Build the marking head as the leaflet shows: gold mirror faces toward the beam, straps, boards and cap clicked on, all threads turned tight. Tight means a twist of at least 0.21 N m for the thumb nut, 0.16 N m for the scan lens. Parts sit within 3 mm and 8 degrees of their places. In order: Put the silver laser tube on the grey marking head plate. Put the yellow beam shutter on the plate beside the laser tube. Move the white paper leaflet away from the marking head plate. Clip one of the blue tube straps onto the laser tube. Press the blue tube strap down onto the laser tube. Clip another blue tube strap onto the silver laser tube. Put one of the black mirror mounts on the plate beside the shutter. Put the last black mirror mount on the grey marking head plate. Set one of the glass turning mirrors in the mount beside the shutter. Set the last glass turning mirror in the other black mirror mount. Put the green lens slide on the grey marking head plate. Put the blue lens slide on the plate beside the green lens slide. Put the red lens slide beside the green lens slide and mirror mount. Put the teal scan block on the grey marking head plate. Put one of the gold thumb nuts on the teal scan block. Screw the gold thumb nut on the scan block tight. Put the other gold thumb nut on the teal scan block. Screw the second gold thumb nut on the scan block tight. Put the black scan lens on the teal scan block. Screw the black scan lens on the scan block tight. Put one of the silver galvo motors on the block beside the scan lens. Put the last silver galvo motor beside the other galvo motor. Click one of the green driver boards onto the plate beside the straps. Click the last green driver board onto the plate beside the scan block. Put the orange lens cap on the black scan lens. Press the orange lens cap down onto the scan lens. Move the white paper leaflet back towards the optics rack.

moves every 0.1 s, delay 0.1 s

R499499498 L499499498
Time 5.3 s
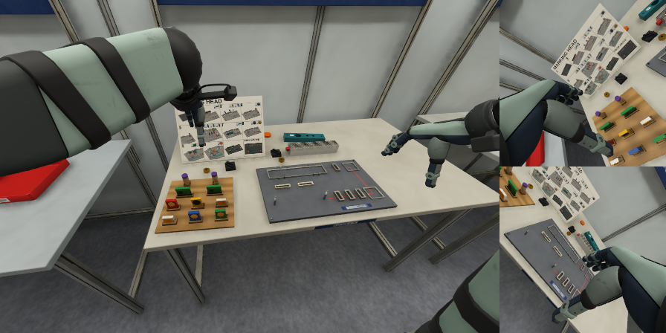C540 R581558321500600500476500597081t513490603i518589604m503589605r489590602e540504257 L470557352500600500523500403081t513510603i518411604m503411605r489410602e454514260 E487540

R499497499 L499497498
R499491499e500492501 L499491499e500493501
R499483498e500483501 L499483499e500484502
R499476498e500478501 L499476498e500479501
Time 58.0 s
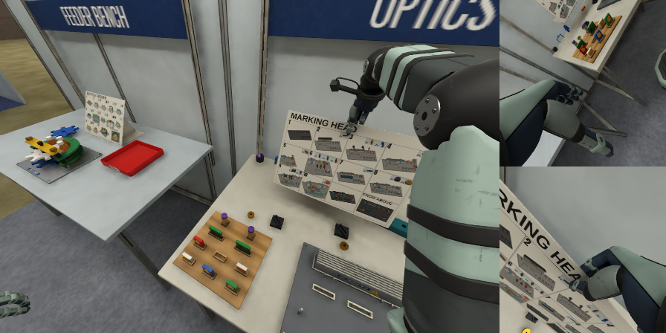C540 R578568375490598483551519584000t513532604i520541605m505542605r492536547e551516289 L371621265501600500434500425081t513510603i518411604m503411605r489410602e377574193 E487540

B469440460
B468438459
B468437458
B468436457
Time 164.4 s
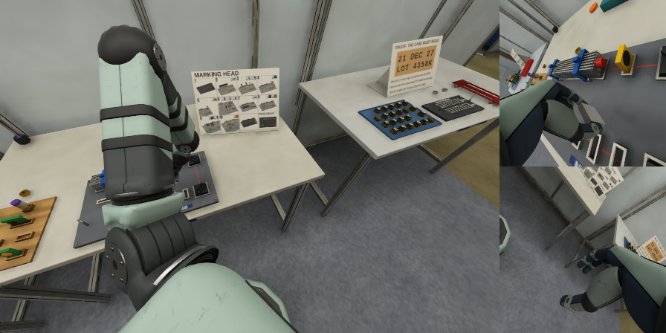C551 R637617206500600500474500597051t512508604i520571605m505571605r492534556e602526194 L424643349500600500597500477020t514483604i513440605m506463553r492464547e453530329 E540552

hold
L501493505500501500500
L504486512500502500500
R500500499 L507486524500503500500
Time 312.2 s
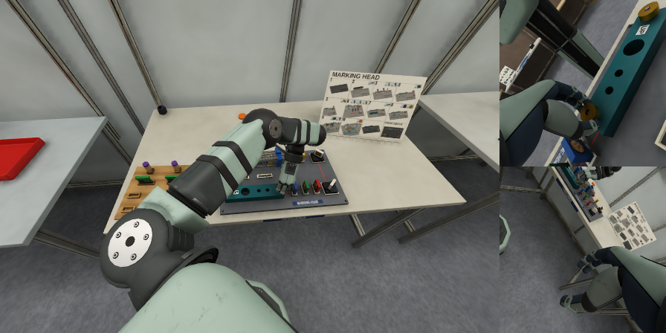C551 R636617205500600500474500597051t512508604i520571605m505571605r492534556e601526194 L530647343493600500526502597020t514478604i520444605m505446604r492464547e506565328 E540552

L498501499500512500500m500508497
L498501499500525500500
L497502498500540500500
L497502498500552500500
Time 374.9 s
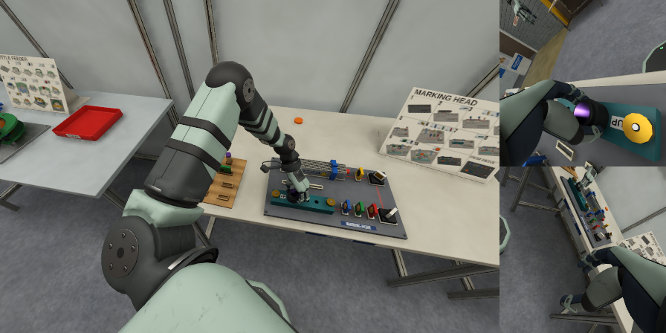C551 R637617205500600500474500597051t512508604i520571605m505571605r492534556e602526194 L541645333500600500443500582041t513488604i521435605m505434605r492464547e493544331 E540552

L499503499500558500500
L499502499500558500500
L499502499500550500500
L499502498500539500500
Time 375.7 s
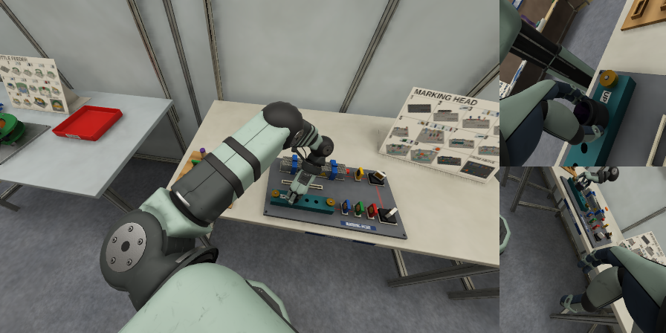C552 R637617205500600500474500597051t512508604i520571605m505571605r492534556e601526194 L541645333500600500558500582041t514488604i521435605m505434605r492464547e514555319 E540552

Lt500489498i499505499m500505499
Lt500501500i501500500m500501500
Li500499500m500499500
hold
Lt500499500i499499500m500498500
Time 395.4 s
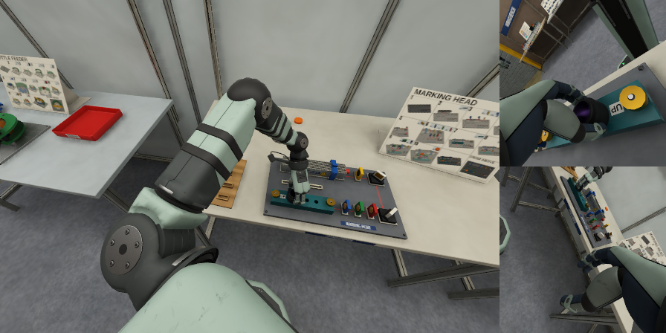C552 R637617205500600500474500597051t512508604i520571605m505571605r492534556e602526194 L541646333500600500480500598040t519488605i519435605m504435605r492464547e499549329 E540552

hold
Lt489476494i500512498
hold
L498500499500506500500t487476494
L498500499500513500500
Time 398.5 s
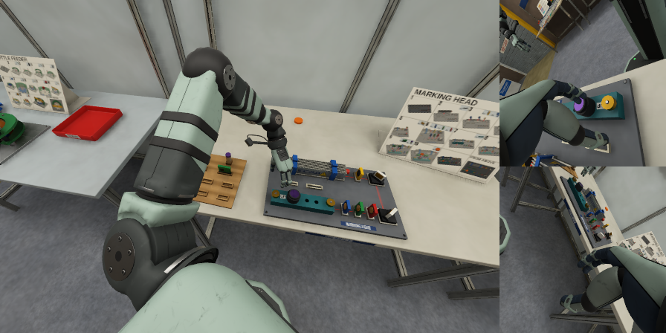C552 R637617205500600500474500597051t512508604i520571605m505571605r492534556e602526193 L524633345500600500449500586064t513499605i520423606m506422605r492466555e480537331 E540552

L467500524500464500500
L468501525500464500500
L468501525500463500500
L466501525500463500500
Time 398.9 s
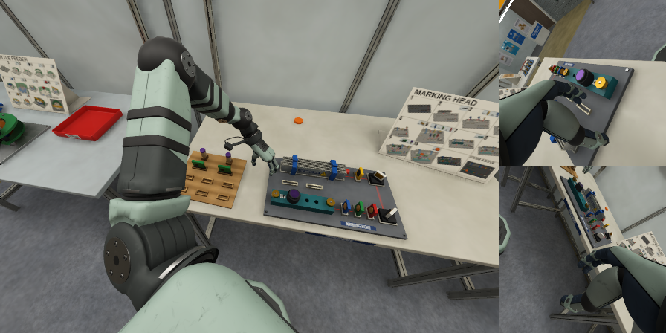C552 R637617205500600500474500597051t512508604i520571605m505571605r492534556e602526193 L511633356500600500412500547064t513499605i520423606m506422605r492466555e463534332 E540552

L464500526501463500500
L464499526501463500500
L467498525500464500500
L470498523500466500500e478499493
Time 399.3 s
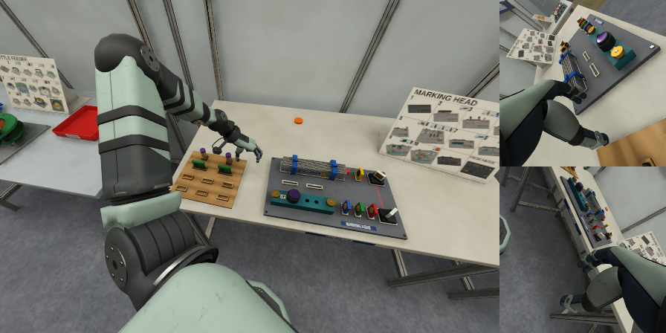C552 R637617205500600500474500597051t512508604i520571605m505571605r492534556e602526193 L497633367501600500400501493064t513499605i520423606m506422605r492466555e448532329 E540552

L473498521500469500500
L475499519500472500500
L476501517500474501500
L478504517500475501500
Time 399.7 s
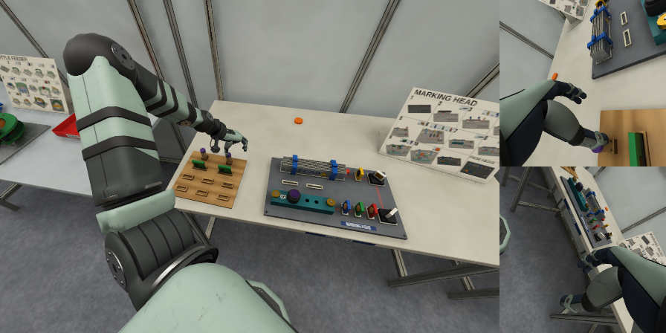C552 R637617205500600500474500597051t512508604i520571605m505571605r492534556e602527194 L485633376501600500414501449064t513499605i520423606m506422605r492466555e441531326 E540552

L481506516500476500500
L487512511501484500500
L494515504501493500500
L498511500
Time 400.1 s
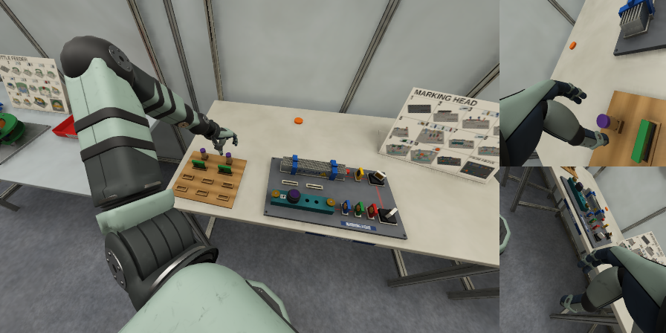C552 R637617205500600500474500597051t512508604i520571605m505571605r492534556e602527194 L478636383500600500435500424064t513499605i520423606m506422605r492466555e439533327 E540552

L499504500
hold
hold
hold
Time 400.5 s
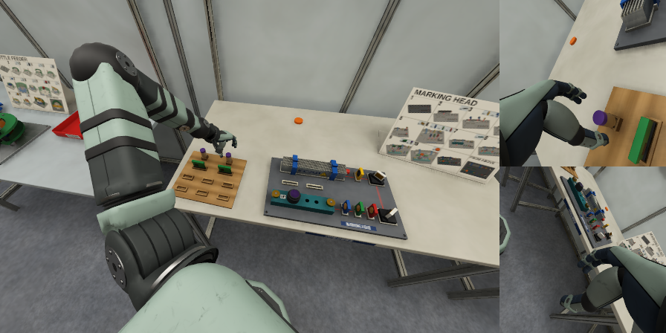C552 R637617205500600500474500597051t512508604i520571605m505571605r492534556e602527194 L477639383500600500436500423064t513499605i520423606m506422605r492466555e439535328 E540552

L500499499
L501499499
L501499499
hold
hold
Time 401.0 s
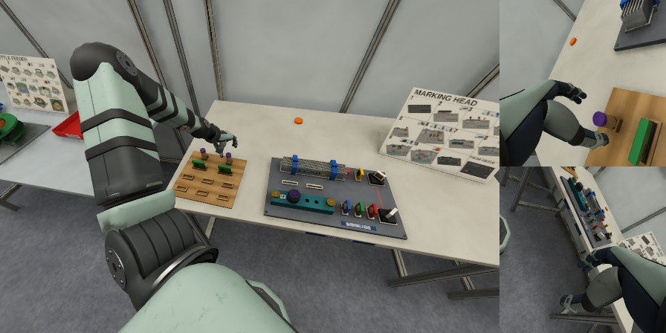C552 R637617205500600500474500597051t512508604i520571605m505571605r492534556e602526193 L478639383500600500436500423064t513499605i520423606m506422605r492466555e440535328 E540552

L499510500t500499500i500501500m500502500
L499521500t500495500i500504500m500506500
L499525500t500492500i500508500m500509500
L499522500t499489500i500510500m500510500
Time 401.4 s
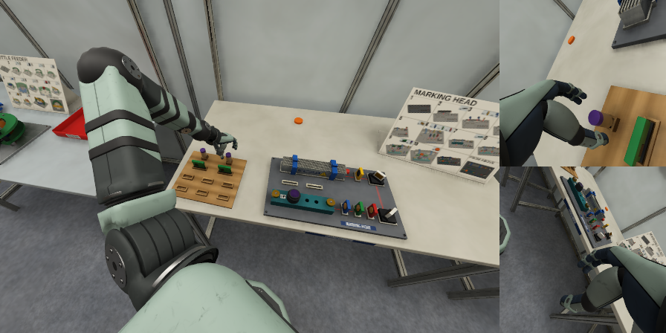C551 R637617205500600500474500597051t512508604i520571605m505571605r492534556e602527194 L478643384500600500436500424061t513498605i520424606m506424605r492466555e440538331 E540552

L499513500500500500500t499496500i500504500m500505500
Lt500497500i500504500m500505500
Lt500497500i500504500
Lt501493499m500503499
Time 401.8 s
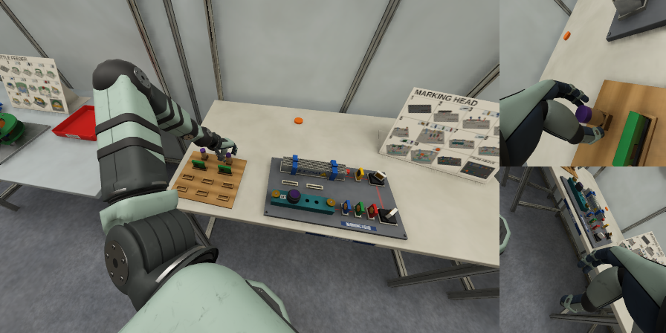C552 R637617205500600500474500597051t512508604i520571605m505571605r492534556e602526193 L478650383500600500436500424044t512490605i520432606m506433605r492466555e440543333 E540552

L499499499t500499500i500501500m500501500
L499499499t500498500i500503500m500504501
L498499498t500496501i500506500m500504501
Lt500496500m500505500
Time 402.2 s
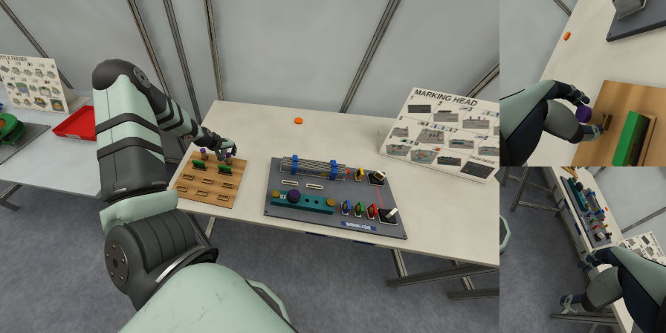C552 R637617205500600500474500597051t512508604i520571605m505571605r492534556e602526193 L477649383500600500436500424036t513486604i520437606m506438605r492466555e440543333 E540552

Lt500495500i500506500m500506500
Lt500495500i500506500m500506500
Lt500495500i500506500m500505500
Lt500495500i500506500m500506500
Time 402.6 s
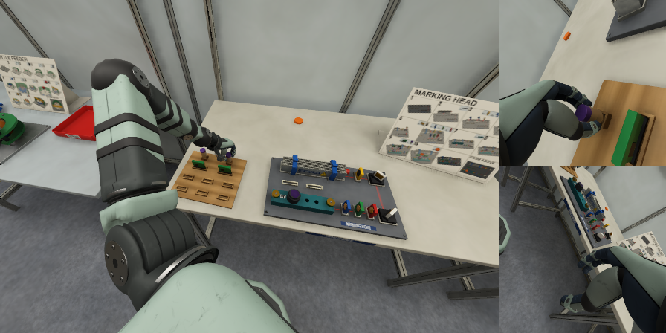C552 R637617205500600500474500597051t512508604i520571605m505571605r492534556e602526194 L477649383500600500436500424022t513480605i520445606m506445606r492466555e440542333 E540552

Lt500499500i500506500m500506500
Lt500493498i499504498m500503498r500500499
Lt501487497i499504498m499503498r500500497
Lt501485496m499503498
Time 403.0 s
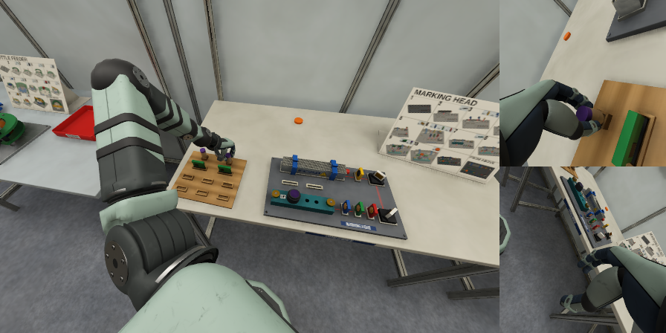C552 R637617205500600500474500597051t512508604i520571605m505571605r492534556e602526193 L477649383500600500436500424019t513479605i520448605m506448605r492466555e440542333 E540552

Li499506499m500505498
Li499507498m500506498r500500498
Lt500489497r500500498
Lr500500498
L500498499
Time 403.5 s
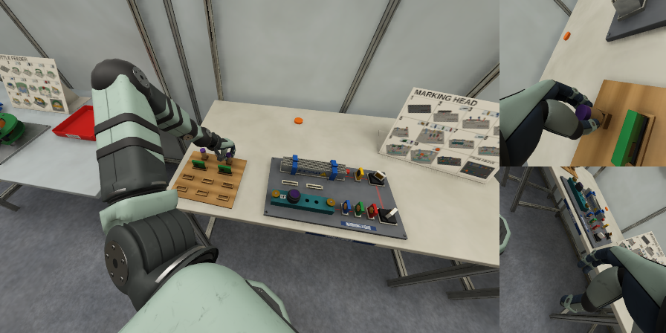C552 R637617205500600500474500597051t512508604i520571605m505571605r492534556e602527193 L477649383500600500436500424017t513477604i520447606m505447606r492466551e440542333 E540552

L499492499t501488497r500500498
L499485499
L499480499e497487492
L499479499r500499498
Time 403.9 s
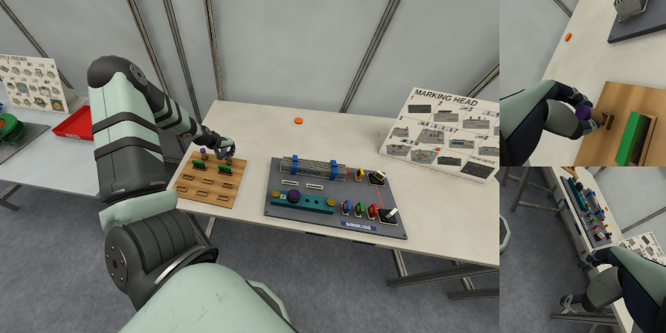C552 R637617205500600500474500597051t512508604i520571605m505571605r492534556e602526193 L477646383500600500436500424017t513477604i520448605m505447606r492466549e440540331 E540552

L498486499
hold
hold
Lr500499499
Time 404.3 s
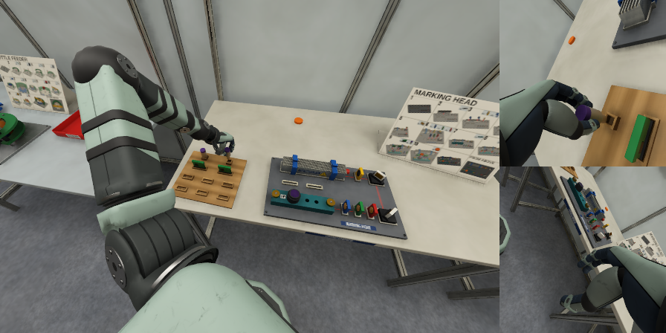C551 R637617205500600500474500597051t512508604i520571605m505571605r492534556e602526194 L477641383500600500436500424017t513477604i520448605m505447606r492465547e439536329 E540552

hold
hold
hold
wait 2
L500488499
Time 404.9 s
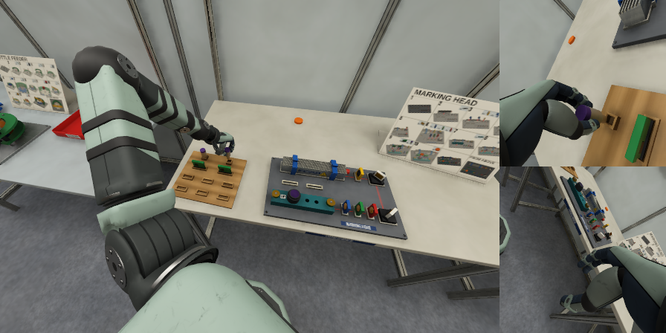C552 R637617205500600500474500597051t512508604i520571605m505571605r492534556e602526194 L477641383500600500436500424017t513477604i520448605m505447606r492464546e439536329 E540552

L503475498
L513463491
L525459482
L537466475
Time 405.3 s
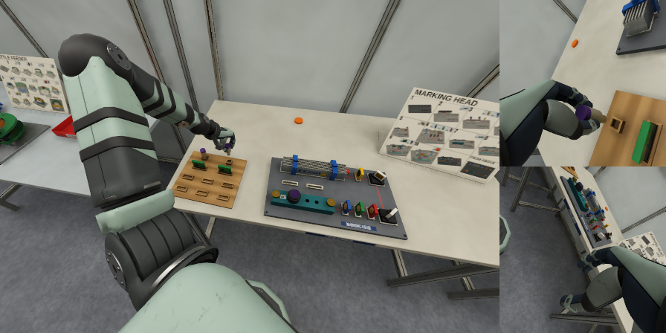C552 R637617205500600500474500597051t512508604i520571605m505571605r492534556e602526193 L479632382500600500436500423017t513477604i520448605m505447606r492464546e440530324 E540552

L546479470
L551492465
L552499463e536490497
L552501462
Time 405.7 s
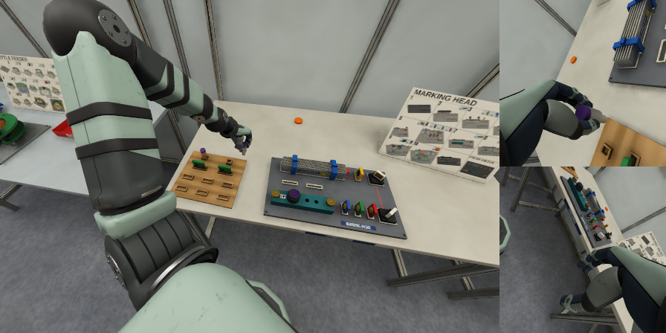C551 R637617206500600500474500597051t512508604i520571605m505571605r492534556e602527194 L498623370500600500436500423017t513477604i520448605m505447606r492464546e451519319 E540552

L552499462
L552498462
L551499462
L551499463
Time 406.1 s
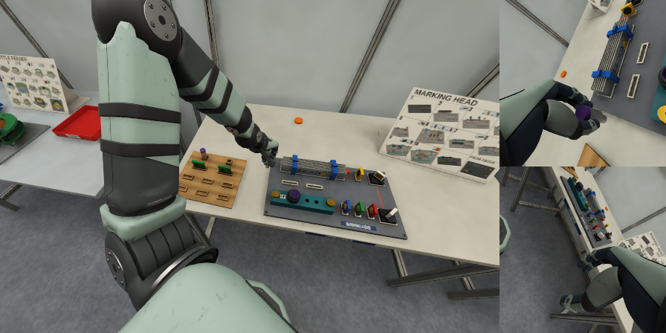C552 R637617205500600500474500597051t512508604i520571605m505571605r492534556e602526194 L520623354500600500436500424017t513477604i520448605m505447606r492464546e470516316 E540552

L552499465
L550503466
L546511467
L535524474
